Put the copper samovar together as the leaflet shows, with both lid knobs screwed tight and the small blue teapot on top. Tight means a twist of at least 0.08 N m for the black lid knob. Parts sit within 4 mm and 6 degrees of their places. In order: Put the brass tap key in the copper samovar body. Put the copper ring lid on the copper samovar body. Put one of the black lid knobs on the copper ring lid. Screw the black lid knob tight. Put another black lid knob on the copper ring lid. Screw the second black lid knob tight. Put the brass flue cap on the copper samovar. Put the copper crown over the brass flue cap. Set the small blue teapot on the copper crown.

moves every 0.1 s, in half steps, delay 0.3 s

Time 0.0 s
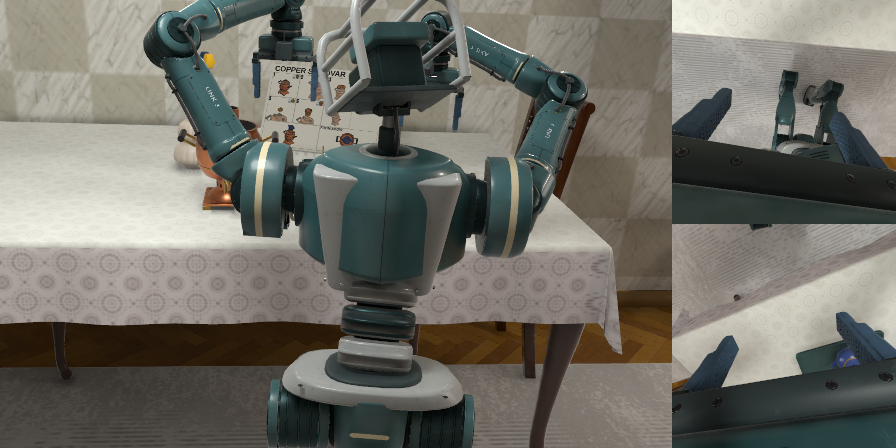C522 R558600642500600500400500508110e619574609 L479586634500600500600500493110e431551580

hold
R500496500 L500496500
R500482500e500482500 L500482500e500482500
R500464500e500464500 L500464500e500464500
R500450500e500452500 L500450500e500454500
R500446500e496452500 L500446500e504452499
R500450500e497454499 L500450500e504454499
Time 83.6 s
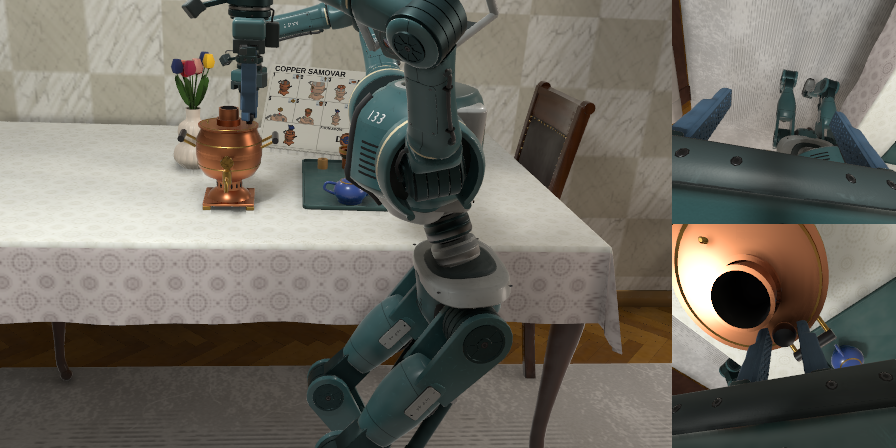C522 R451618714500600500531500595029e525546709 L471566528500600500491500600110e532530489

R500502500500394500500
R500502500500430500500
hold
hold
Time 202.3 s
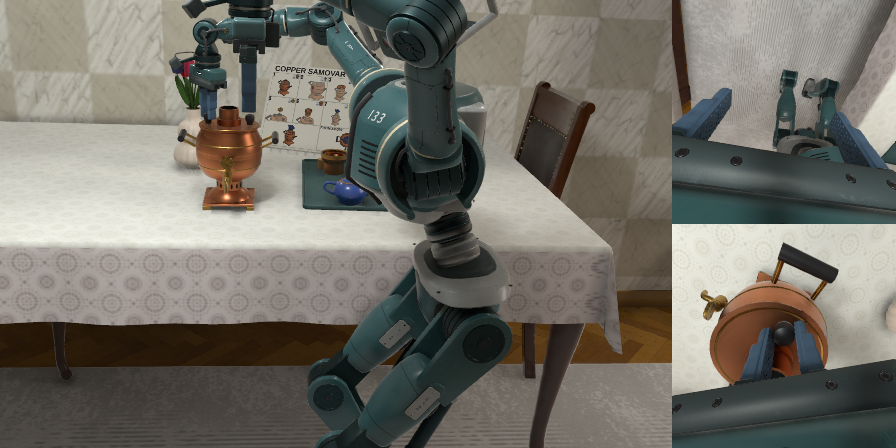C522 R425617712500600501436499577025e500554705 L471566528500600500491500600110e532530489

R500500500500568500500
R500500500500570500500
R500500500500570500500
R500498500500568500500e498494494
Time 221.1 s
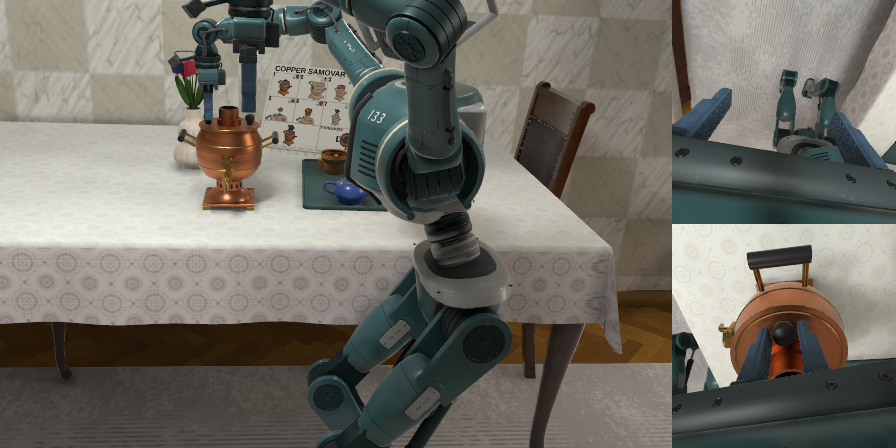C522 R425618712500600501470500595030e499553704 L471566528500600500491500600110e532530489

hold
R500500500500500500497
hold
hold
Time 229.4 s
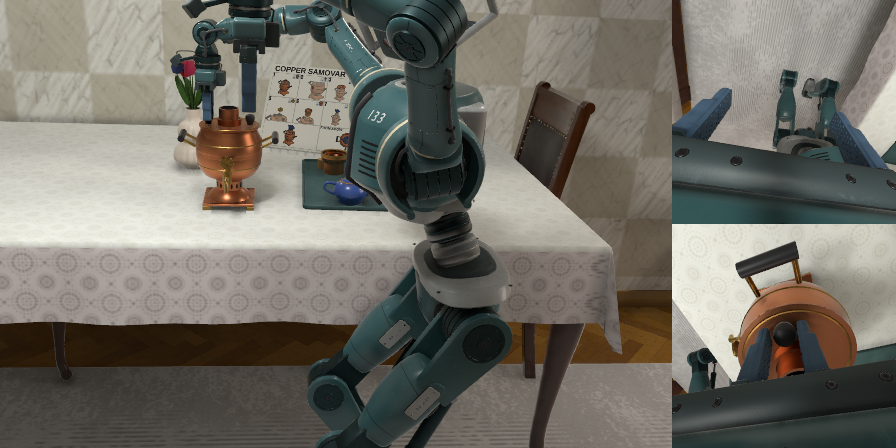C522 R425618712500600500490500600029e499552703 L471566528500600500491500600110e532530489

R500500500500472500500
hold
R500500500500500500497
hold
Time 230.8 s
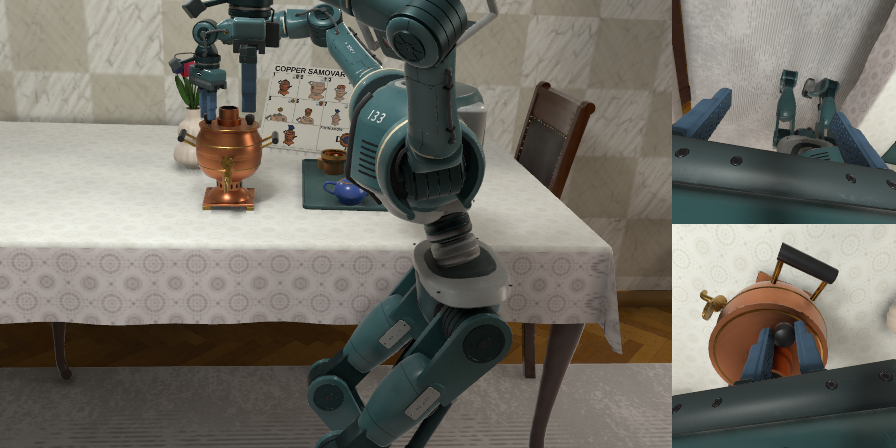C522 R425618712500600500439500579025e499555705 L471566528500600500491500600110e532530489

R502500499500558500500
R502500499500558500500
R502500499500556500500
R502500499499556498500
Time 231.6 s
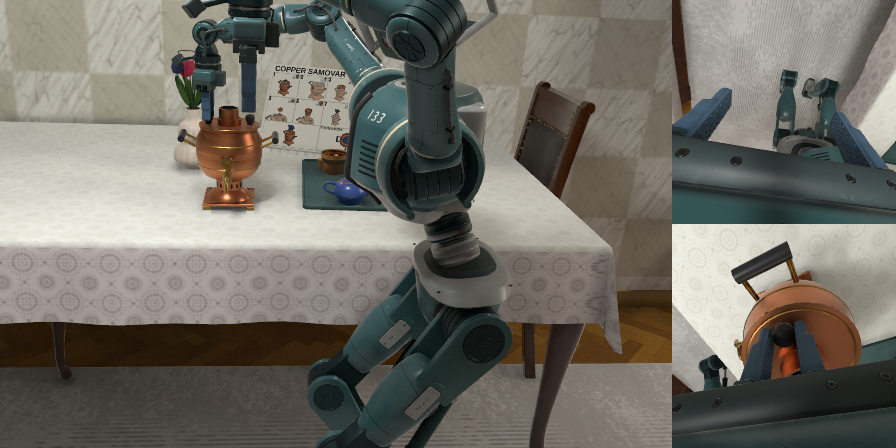C522 R425618712500600500516500599025e498551702 L471566528500600500491500600110e532530489

hold
hold
R502498499499500498505
hold
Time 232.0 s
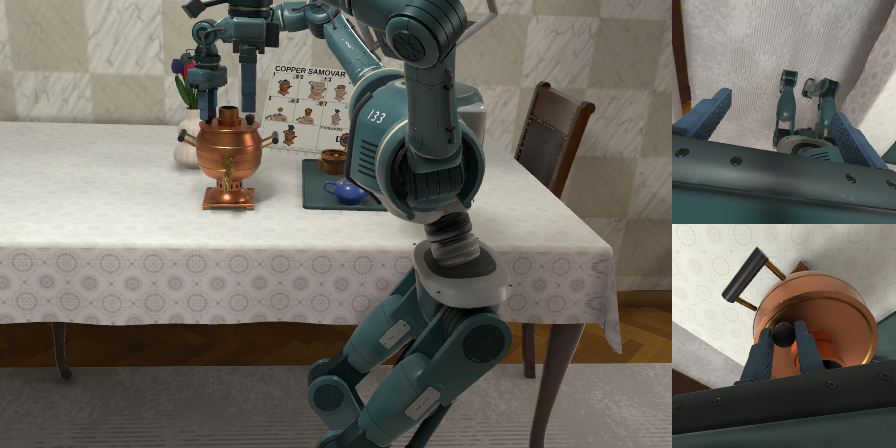C522 R425618712500600500548500588025e498549700 L471566528500600500491500600110e532530489

hold
hold
R498500501500492500500
R498500501500454500500
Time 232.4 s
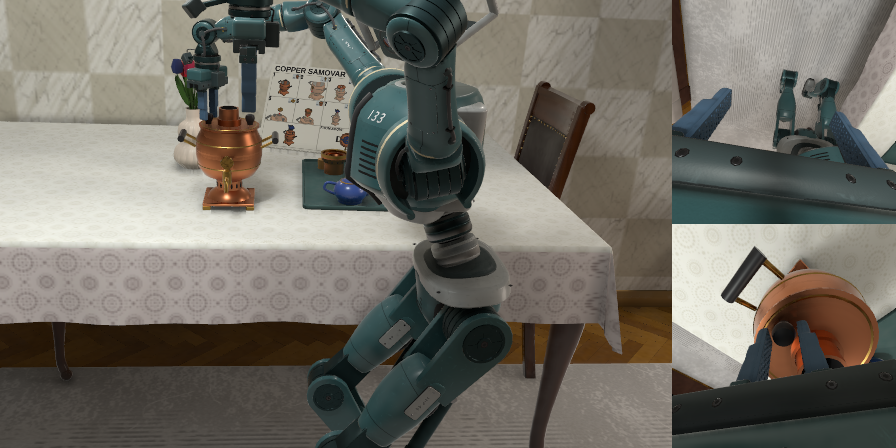C522 R425618712501600500549500587030e498549700 L471566528500600500491500600110e532530489

R498502501500414500500
R500502500500392500500
R501500502500386500500
R502500499500386500500
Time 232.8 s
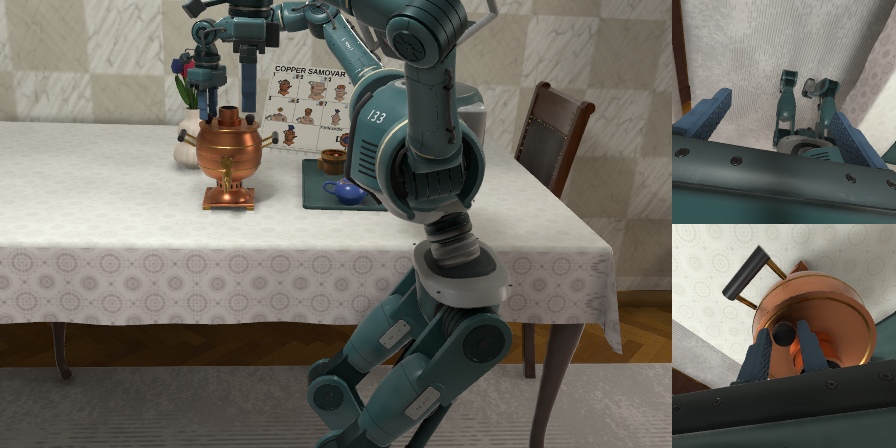C522 R425618712501600500538500593030e498550700 L471566528500600500491500600110e532530489

R502500499500394500500
R502502499500430500500
R500500500
hold
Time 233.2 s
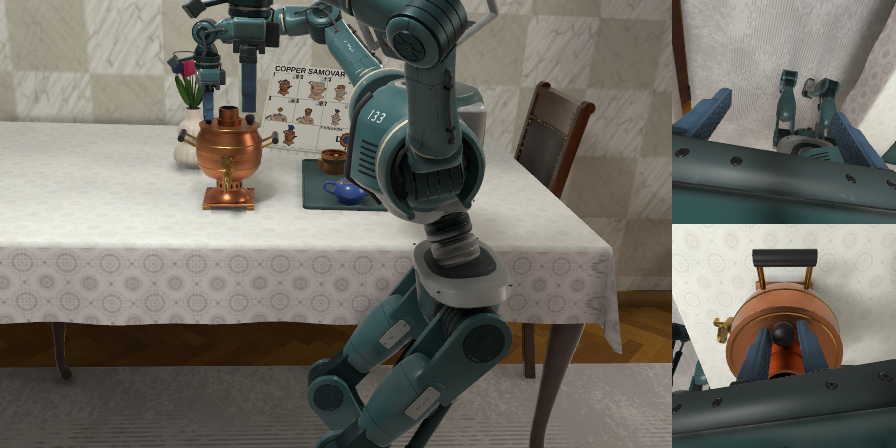C522 R425618712500600501461499592030e499553704 L471566528500600500491500600110e532530489

R500500500500500500497
R500500500
R500500500500500500497
hold
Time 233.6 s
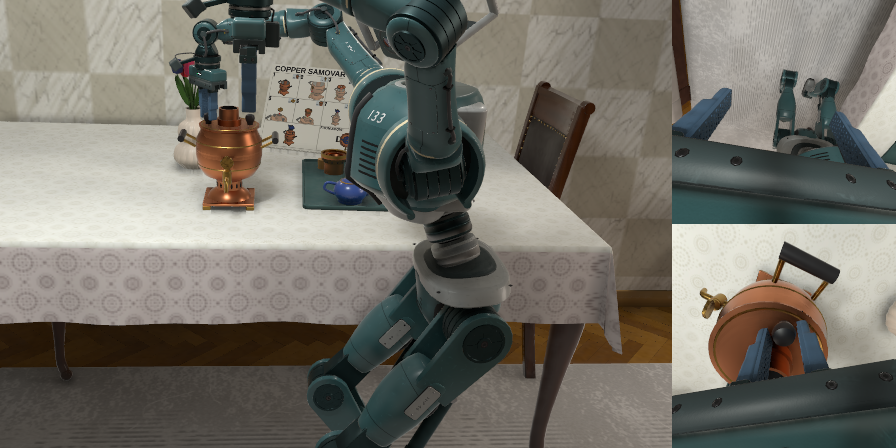C522 R425618712500600501435499576030e499554705 L471566528500600500491500600110e532530489

R500500500500500500497
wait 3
R500500500500524500500
R500500500500546500500
R500500500500556500500
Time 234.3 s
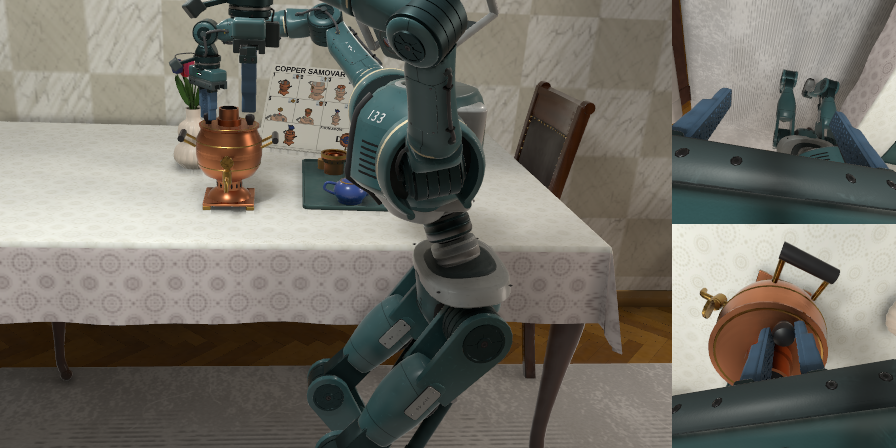C522 R425618712500600501434500576025e499554705 L471566528500600500491500600110e532530489

R500500500500556500500
R498500501500558500500
R497500499500556500500e499496496
R499500498500556500500
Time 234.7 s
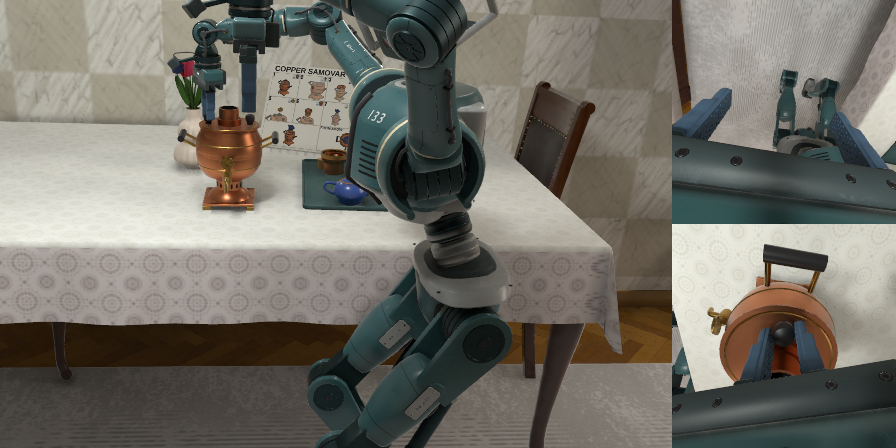C522 R425618712500600501460500592025e499553704 L471566528500600500491500600110e532530489

R500500500500556500500
R500500500500556500500
R500500500500556500500
R501500502500556500500
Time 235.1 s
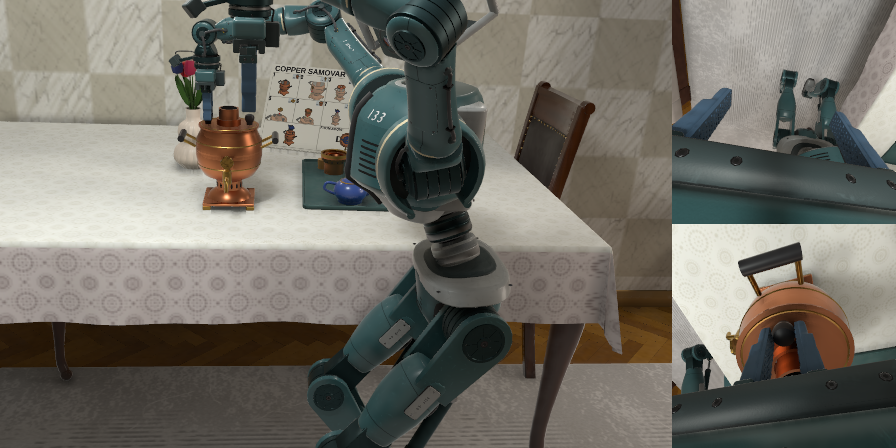C522 R425618712500600500500500600025e498552703 L471566528500600500491500600110e532530489

R501500502500554500500
R501500502500534500500
hold
R500500500500502500500
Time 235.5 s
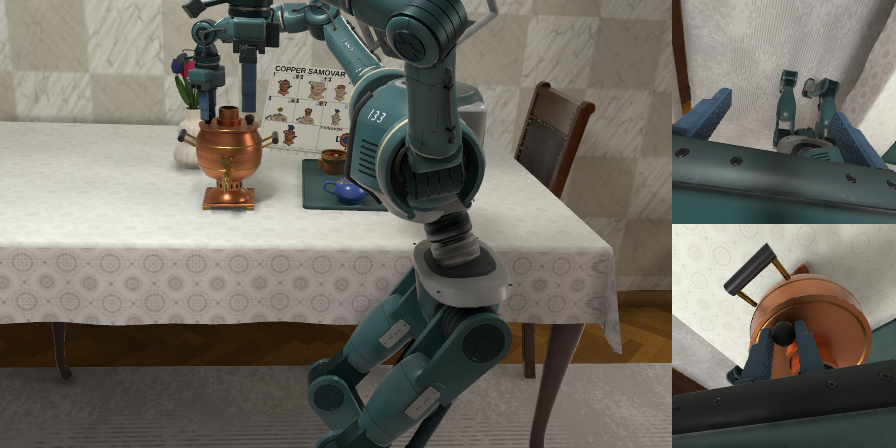C522 R425618712501600500540500592025e498550701 L471566528500600500491500600110e532530489

hold
hold
R500500500500500500505
hold
hold
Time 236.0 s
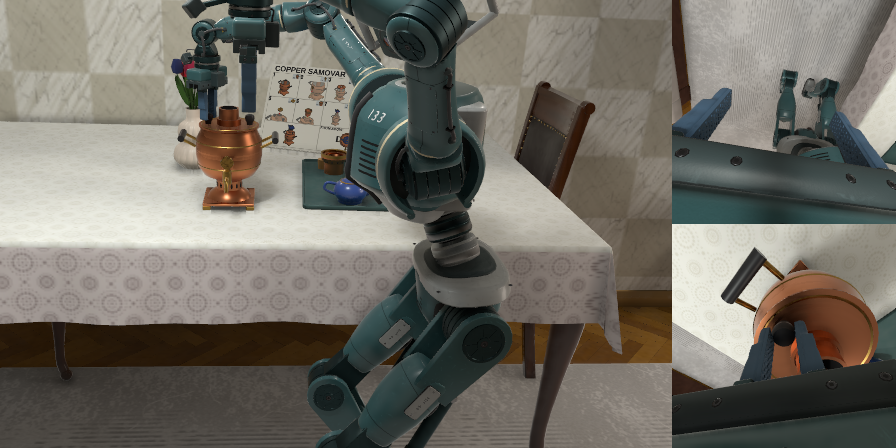C522 R425618712501600500549500587025e498549700 L471566528500600500491500600110e532530489

hold
R500500500500492500500
R500500500500454500500
R500500500500412500500
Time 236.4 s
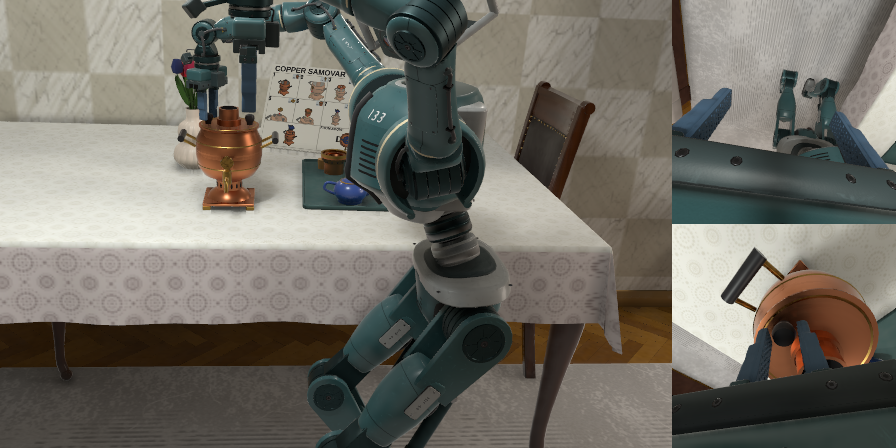C522 R425618712501600500549500587030e498549700 L471566528500600500491500600110e532530489

R500502500500390500500
R499502498500386500500
R499502498500386500500
R499500498500394500500
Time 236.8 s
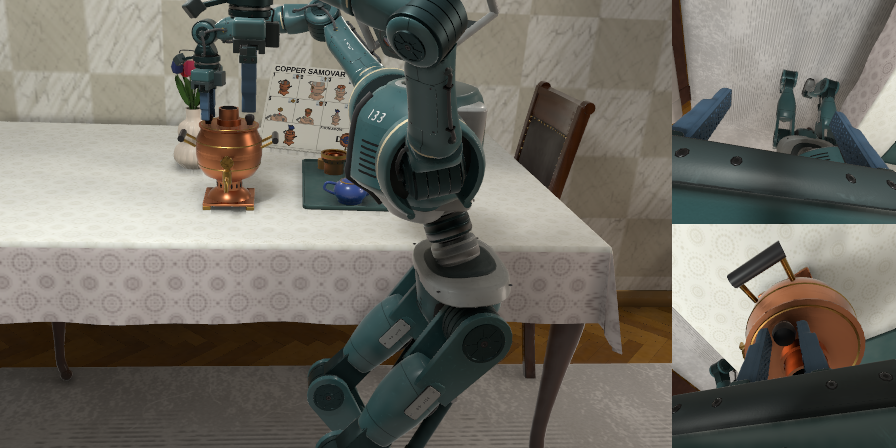C522 R425618712501600500510500599030e498551702 L471566528500600500491500600110e532530489

R500500500500432500500
R500500500500472500500
R500500500
R500500500500500500497
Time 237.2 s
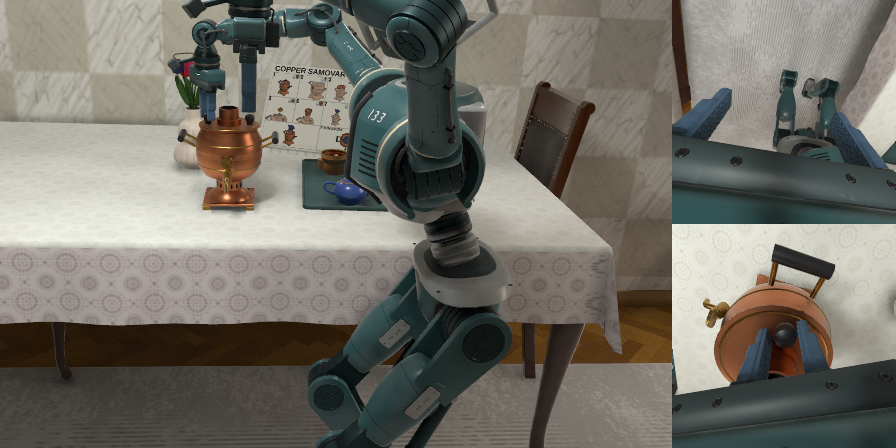C522 R425618712500600501438500579030e499554705 L471566528500600500491500600110e532530489

hold
R500500500500502500497
hold
R500500500500500500497
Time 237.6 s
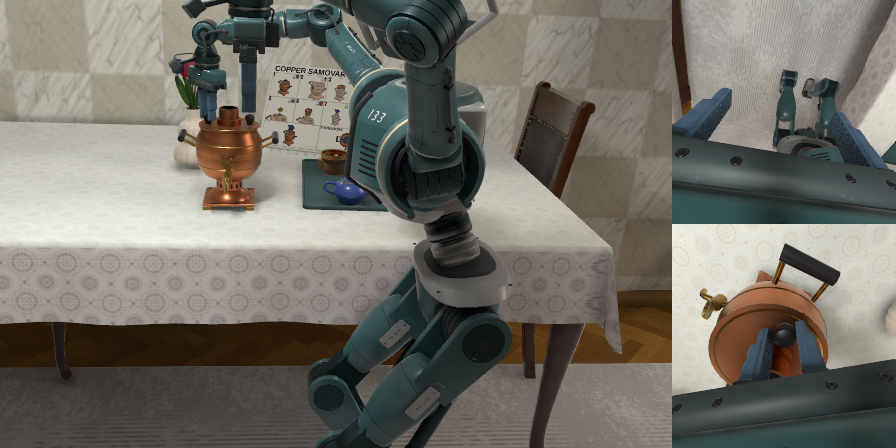C522 R425618712500600501434499575027e499555705 L471566528500600500491500600110e532530489

hold
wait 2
R500500500500516500500
R500500500500530500500
R500500500500538500500
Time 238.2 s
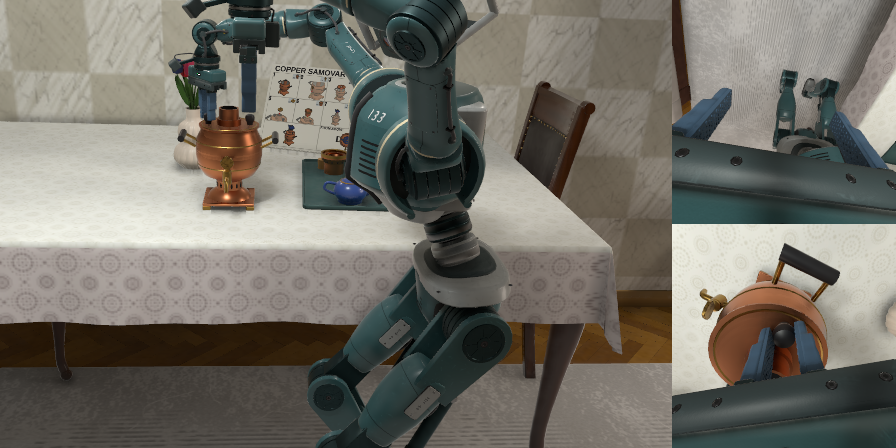C522 R425618712500600501434499576024e499555705 L471566528500600500491500600110e532530489

R502498499500538500500
R502498499500538500500
R500498500500536500500
R500498500500536500500
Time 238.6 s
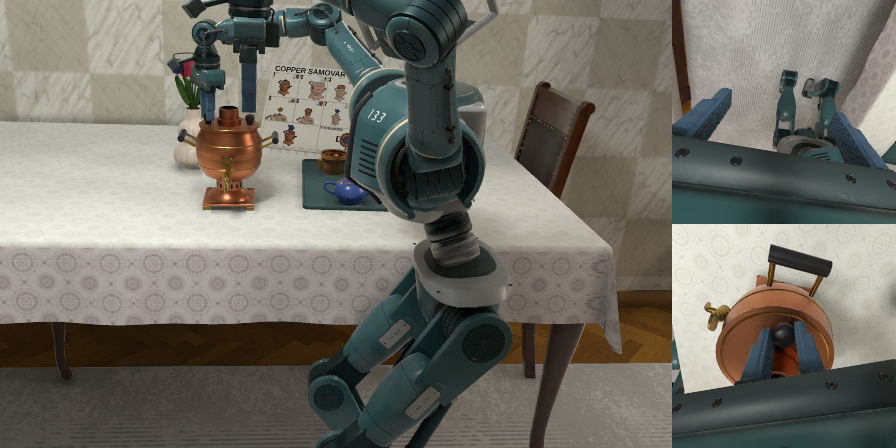C522 R425618712500600501451500587024e499554705 L471566528500600500491500600110e532530489

R500498500500538500500
R500498500500538500500
R500498500500538500500
R500498500500538500500
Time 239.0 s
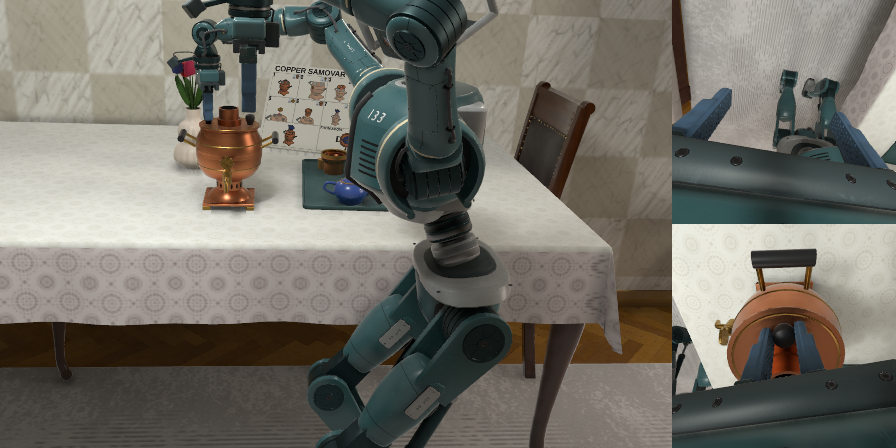C522 R425618712500600501476500597024e499553704 L471566528500600500491500600110e532530489

R500498500500538500500
R500498500500536500500
R502500499500536500500
R502500499500538500500
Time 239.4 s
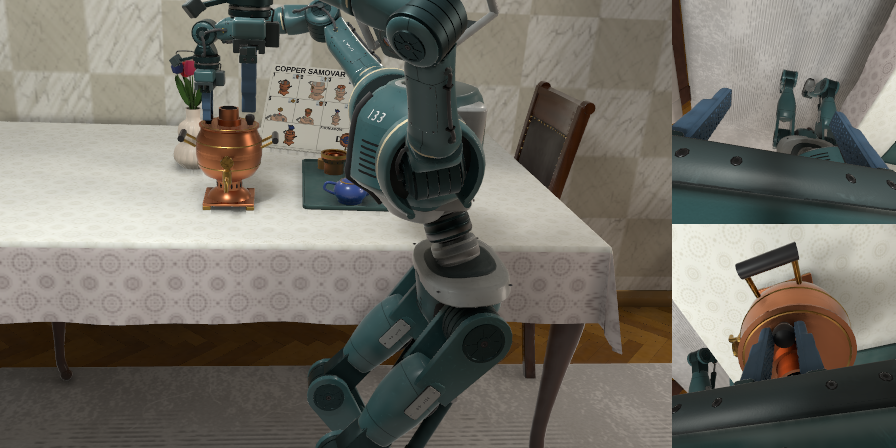C522 R425618712500600500504500600024e498551702 L471566528500600500491500600110e532530489

R502500499500538500500
R499500498500538500500
R499500498500534500500
R500500500500522500500
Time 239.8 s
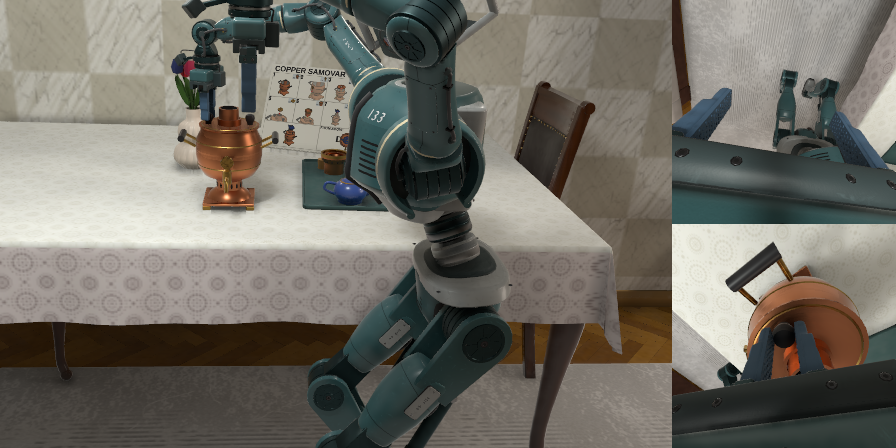C522 R425618712500600500530500595024e498550701 L471566528500600500491500600110e532530489

hold
hold
R500498500500500500505
hold
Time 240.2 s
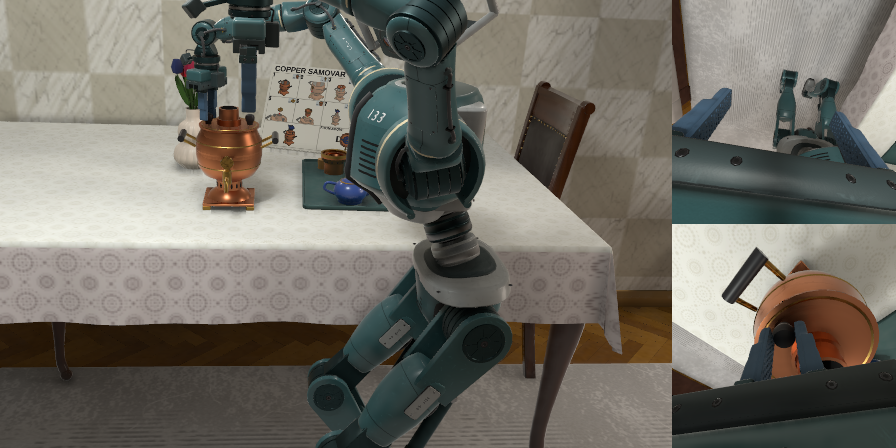C522 R425618712500600500549500587024e497549700 L471566528500600500491500600110e532530489

hold
hold
R500502500500492500500
R500500500500454500500
R500500500500414500500
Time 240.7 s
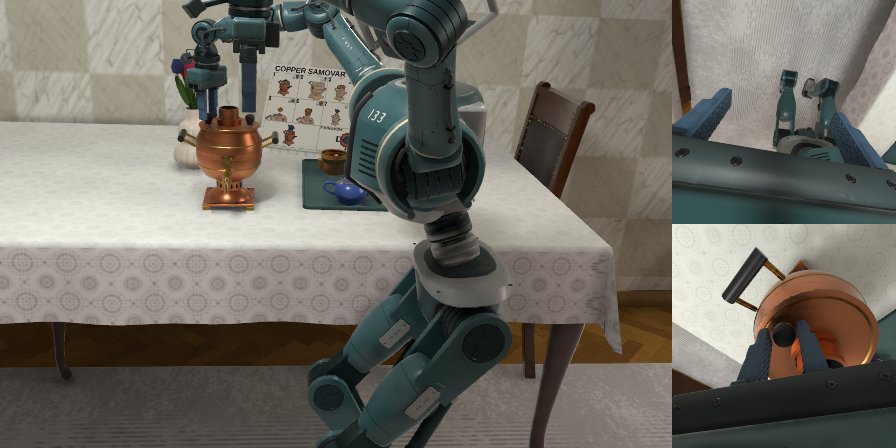C522 R425618712501600500549500587029e497549700 L471566528500600500491500600110e532530489

R502500499500392500500
R502500499500388500500
R500500500500386500500
R500500500500394500500
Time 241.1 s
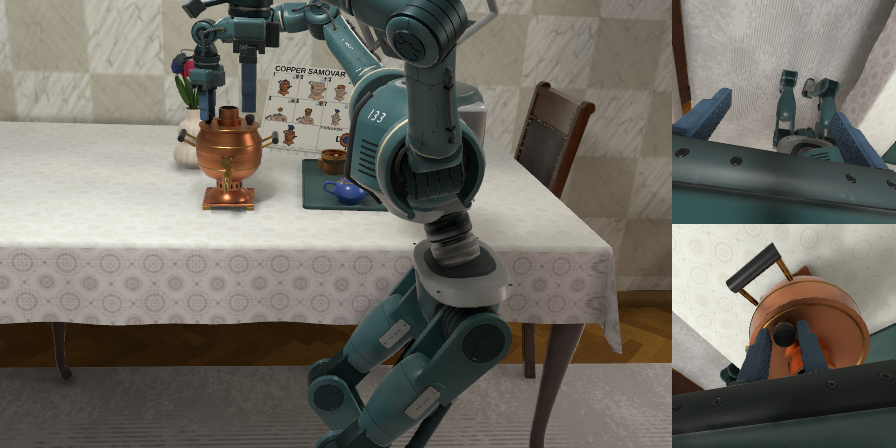C522 R425618712500600500520500598029e498550701 L471566528500600500491500600110e532530489

R500500500500432500500
R500500500500472500500
hold
R500500500500500500497
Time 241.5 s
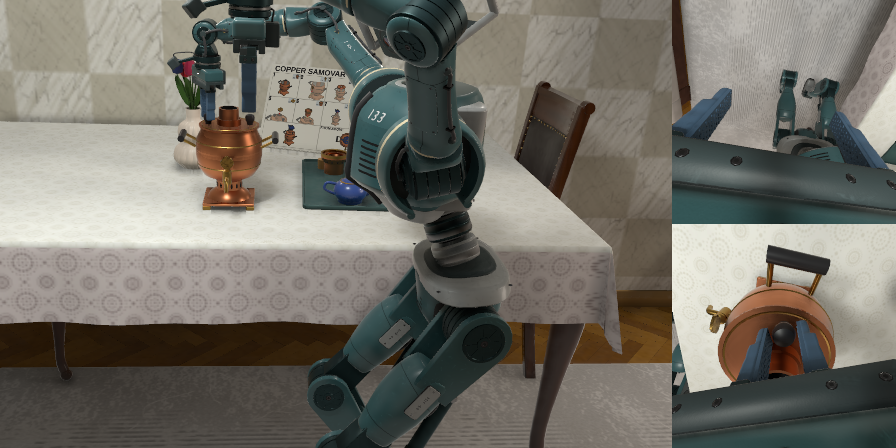C522 R425618712500600501444499583029e499554705 L471566528500600500491500600110e532530489

R500500500
R500500500500500500497
R500500500500500500497
hold
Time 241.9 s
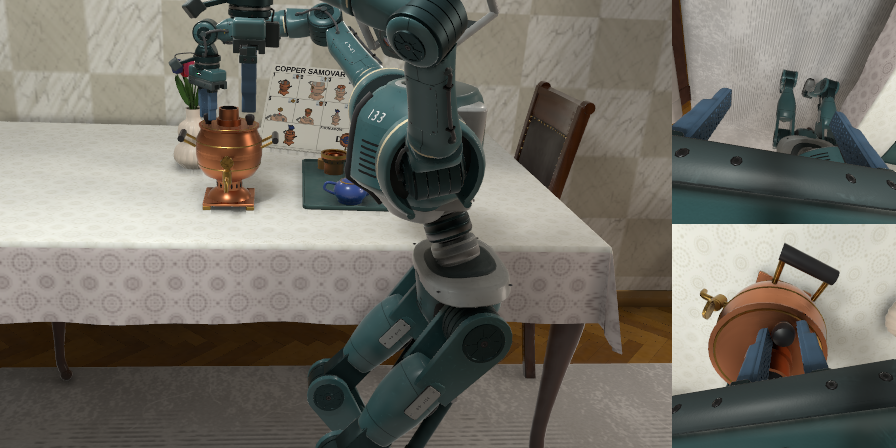C522 R425618712500600501434499575028e499554705 L471566528500600500491500600110e532530489

R500500500500500500497
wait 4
R500500500500516500500e501504502
R500500500500530500500
R500500500500538500500
R500500500500538500500
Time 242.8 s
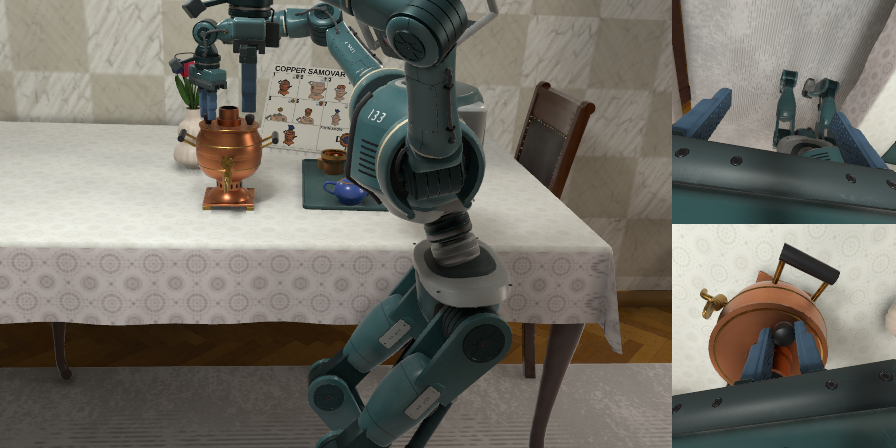C522 R425618712500600501434499575025e499554705 L471566528500600500491500600110e532530489

R500502500500538500500
R500502500500538500500
R501502502500538500500
R501502502500538500500
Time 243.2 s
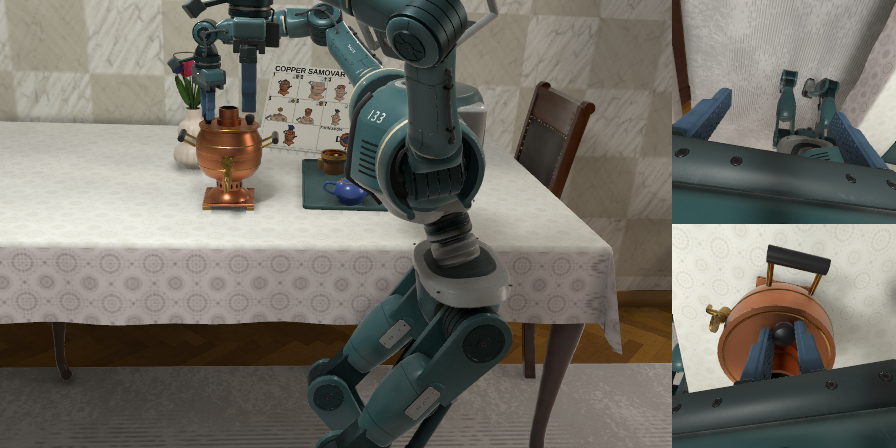C522 R425618712500600501454499589025e499554705 L471566528500600500491500600110e532530489

R501502502500538500500
R500502500500538500500
R500502500500536500500
R500500500500496500500
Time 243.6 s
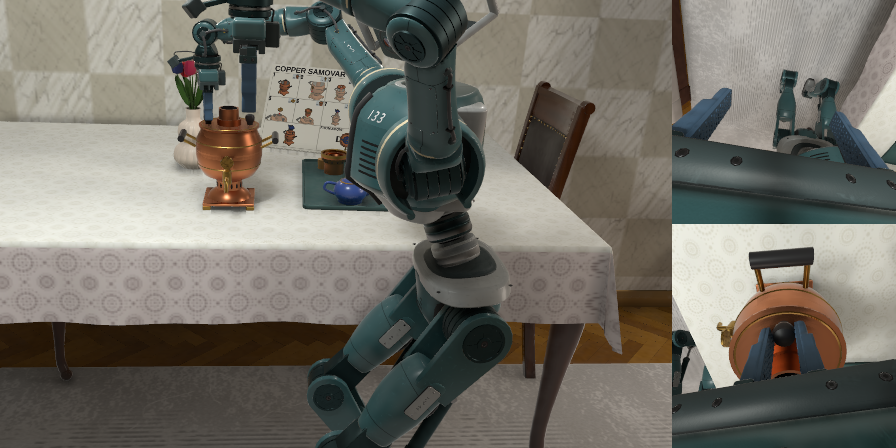C522 R425618712500600501480499598025e499553704 L471566528500600500491500600110e532530489

R500500500500482500500
hold
hold
hold
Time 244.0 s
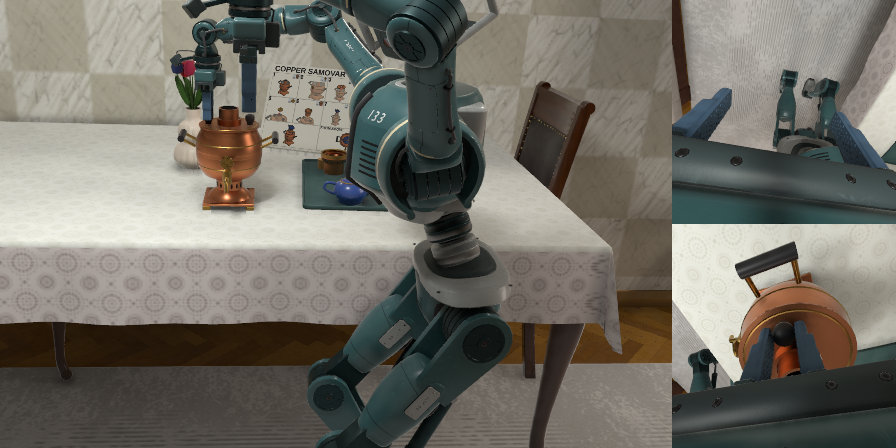C522 R425618712500600501497499600025e499552703 L471566528500600500491500600110e532530489

R500500500500504500500
R500500500500508500500
R500500500500510500500
R499500498500510500500
R499500498500510500500
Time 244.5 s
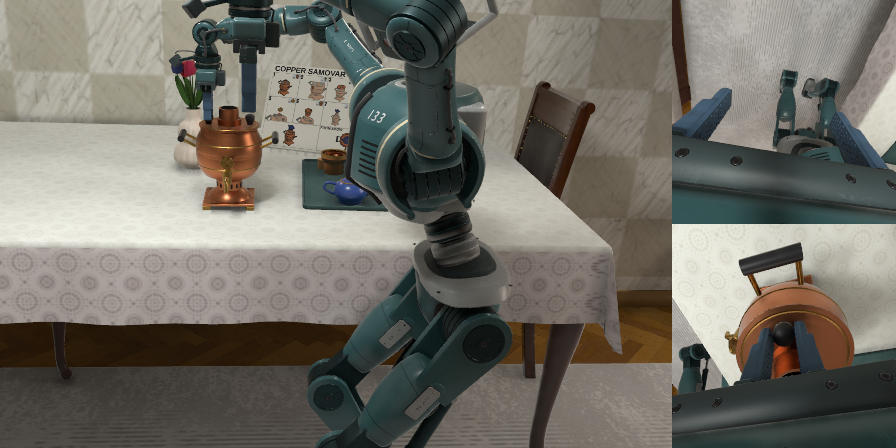C522 R425618712500600501494499600025e499552703 L471566528500600500491500600110e532530489

R500500500500508500500
R500500500500506500500
hold
hold
